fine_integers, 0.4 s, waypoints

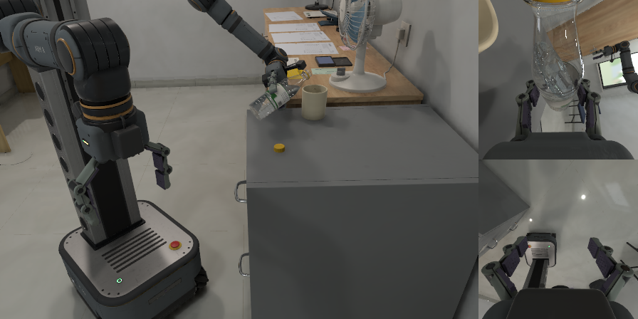R 641 -216 193, 0 0 -100, 0 -100 0, 106. L 380 418 97, 66 -72 -22, -16 -41 90, 57. Camera 1086 -399 536, -63 58 -52, 69 72 -4
64097,-21570,19333,31389,2,-22,10595,38011,41767,9661,18405,3115,8113,5725

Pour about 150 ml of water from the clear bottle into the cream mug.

64062,-21581,19334,31401,-3,-15,10600,38106,41931,9287,17403,3885,7254,4782
